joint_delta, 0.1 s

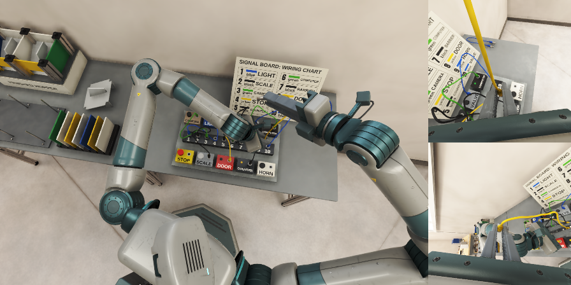R joints 126 44 -76 109 -59 56 -91, 506 -20 608, 31 81 -50, -1 -53 -85, 13. L joints 104 24 -90 123 -106 67 -122, 553 -62 253, 39 -41 -82, -73 -69 0, 12. Torso joints 714. Base. Camera 150 -53 1157, 30 17 -94, 50 -87 0

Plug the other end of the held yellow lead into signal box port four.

R490508497521483499480487 L495505497493498495488488 B500500500
